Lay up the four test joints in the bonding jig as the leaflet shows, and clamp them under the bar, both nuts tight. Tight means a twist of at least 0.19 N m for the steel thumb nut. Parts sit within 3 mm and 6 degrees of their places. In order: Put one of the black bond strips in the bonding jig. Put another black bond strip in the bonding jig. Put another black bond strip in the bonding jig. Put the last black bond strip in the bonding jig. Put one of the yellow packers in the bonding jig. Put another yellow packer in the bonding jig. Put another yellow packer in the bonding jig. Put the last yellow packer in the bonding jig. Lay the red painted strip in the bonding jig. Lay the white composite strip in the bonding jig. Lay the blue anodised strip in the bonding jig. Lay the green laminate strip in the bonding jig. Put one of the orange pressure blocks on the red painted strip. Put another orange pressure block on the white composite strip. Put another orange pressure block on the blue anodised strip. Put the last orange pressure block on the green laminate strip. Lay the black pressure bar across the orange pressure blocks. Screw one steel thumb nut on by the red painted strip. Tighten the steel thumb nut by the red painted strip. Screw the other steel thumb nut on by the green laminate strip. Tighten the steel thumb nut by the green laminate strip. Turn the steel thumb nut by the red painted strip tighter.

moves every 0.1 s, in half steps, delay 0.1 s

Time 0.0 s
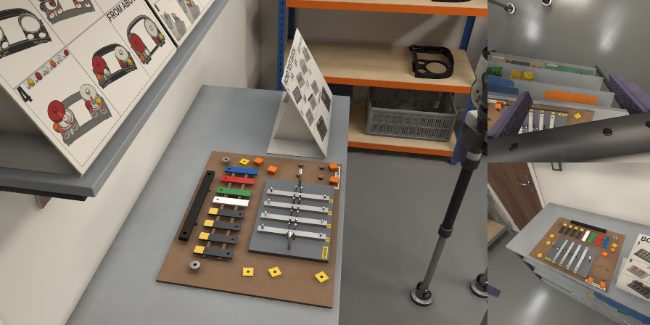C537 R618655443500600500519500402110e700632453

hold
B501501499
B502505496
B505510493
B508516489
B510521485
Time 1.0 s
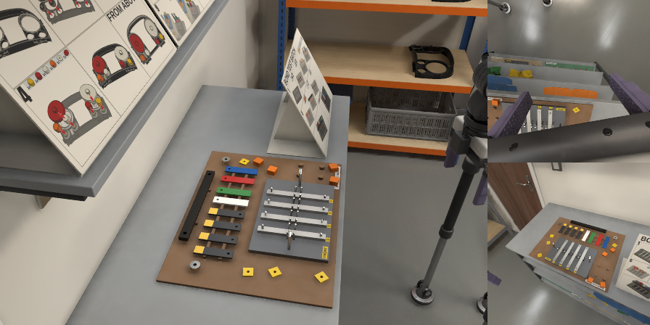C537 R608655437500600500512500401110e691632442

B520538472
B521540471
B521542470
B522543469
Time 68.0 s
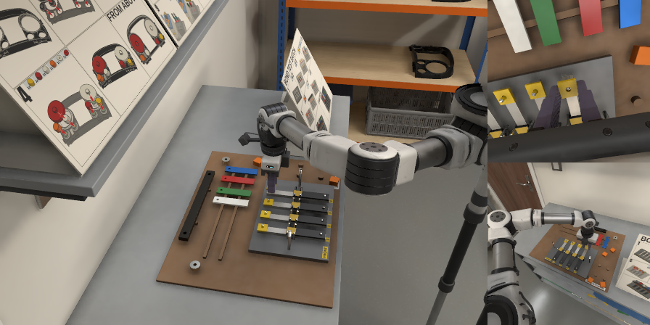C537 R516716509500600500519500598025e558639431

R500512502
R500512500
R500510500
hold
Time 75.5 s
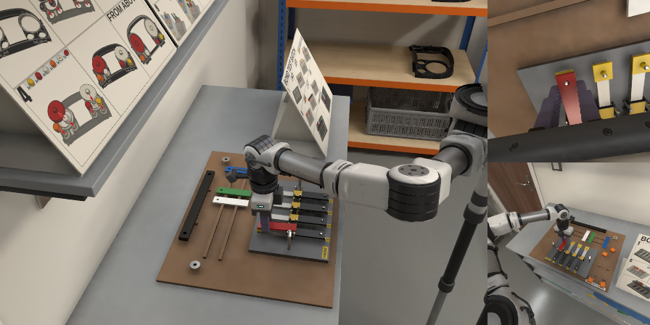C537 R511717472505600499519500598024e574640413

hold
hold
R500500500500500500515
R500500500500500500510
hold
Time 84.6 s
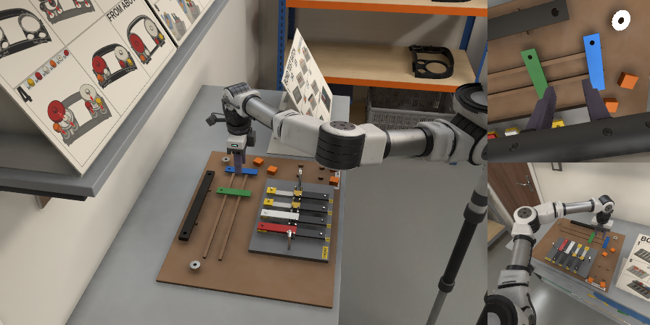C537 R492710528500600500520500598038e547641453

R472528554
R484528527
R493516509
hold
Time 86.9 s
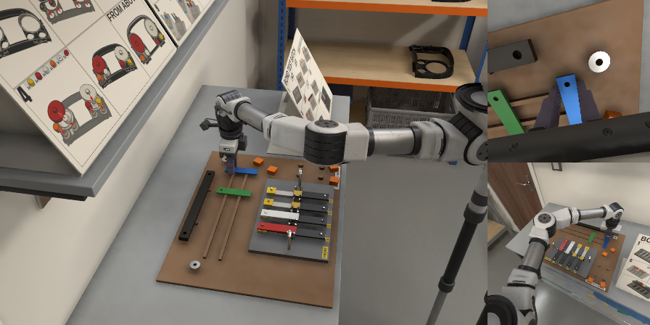C537 R487723539500600500520500598024e542649468

R505470494
R516452477500500498500
R528446455500500494500
R541456436498500494500
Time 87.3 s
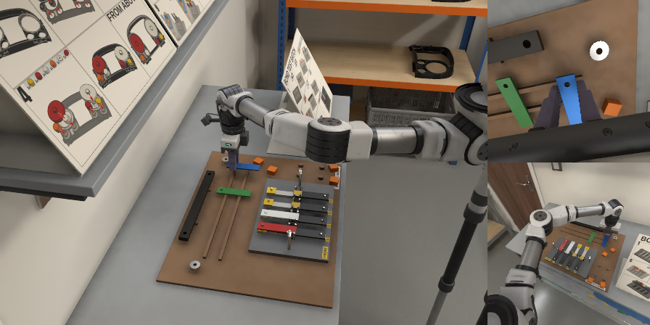C537 R490716535501600500520500598024e543646465

R548470424498500494500e525478420
R553486415499500492500e531492411
R553496413499500492500e535490415
R555502413e541490414
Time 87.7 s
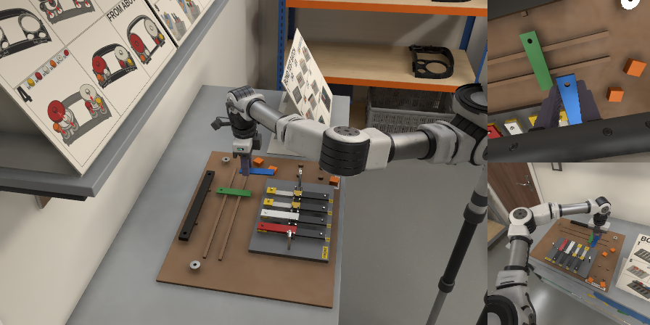C537 R500710519505600500520500598024e549641449

R557506413498500496500
R554508419
R545512432
R528516454
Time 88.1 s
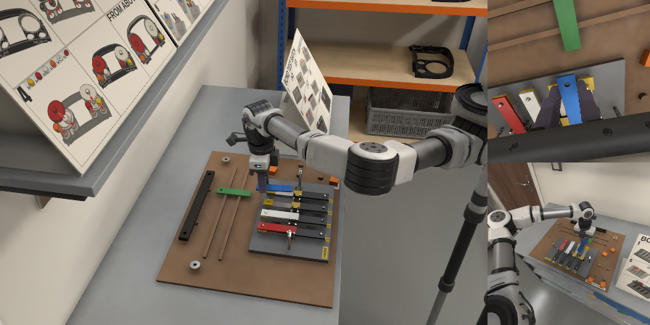C537 R512711502506600499520500598024e558639431

R516518473
R507512487
hold
hold
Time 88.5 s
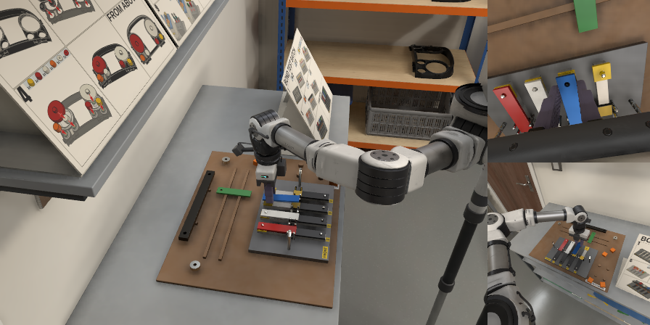C537 R515714496507600498520500598024e563640425

hold
R502500500
R504500500
R504502500
R502506500
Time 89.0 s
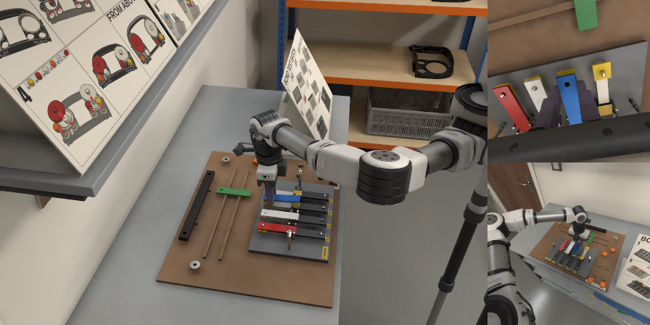C537 R515714496507600498520500598024e563640425

R502512500
R500512500
R500512500500500502500
R500512500503500508500
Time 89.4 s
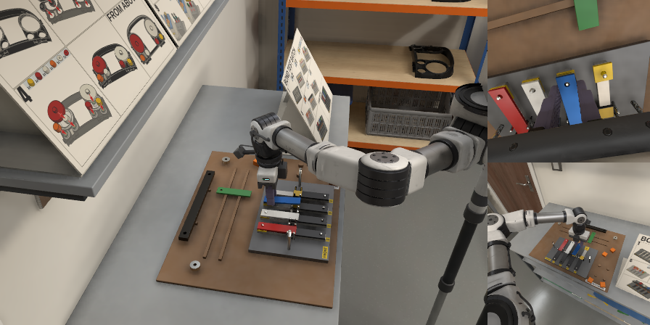C537 R515716496507600498520500598024e563640425

R502512500503500512500
R502506500503500510500
hold
hold
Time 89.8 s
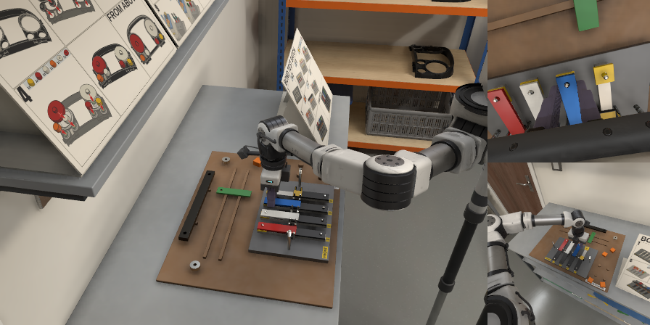C537 R516718496499600500520500598024e565641422

R500504500500500498515
R500504500500500498514
hold
hold
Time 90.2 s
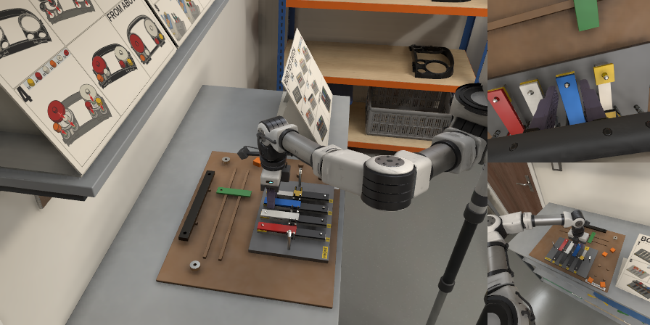C537 R516718496500600501520500598039e565641422

R500496502
R494480504
R481468510
R452470522
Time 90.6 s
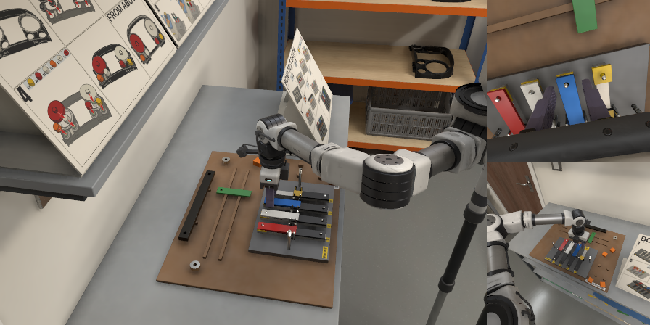C537 R515716497500600500520500598038e564640423

R423476538
R406486550
R402496552
R406504550
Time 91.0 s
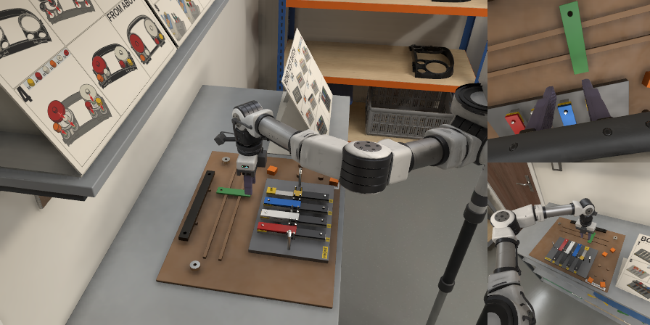C537 R498711505501600500520499598038e556640434

R415510543
R442518529
R467522515
R486516505
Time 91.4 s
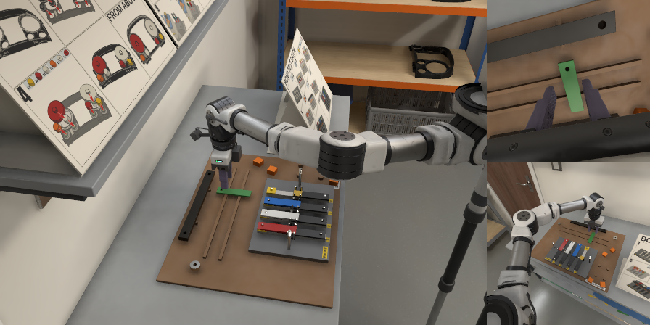C537 R483714513501600500520499598038e548645450

hold
hold
R500502500
R500514500
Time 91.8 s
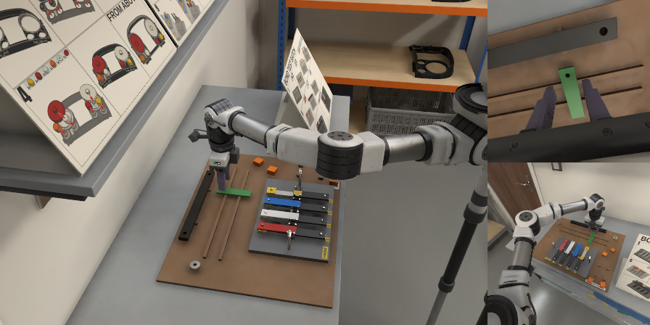C537 R482715513500600500520500598038e547646451

R500528500
R498532502
R498528502
R500518500
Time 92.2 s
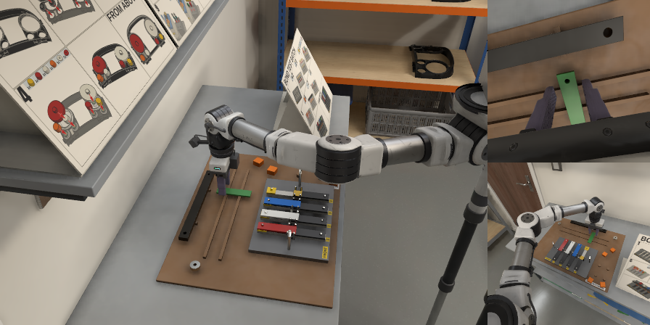C537 R482721514500600500520499598038e547648452

R500510500
R500504500
hold
R500502500500500500477
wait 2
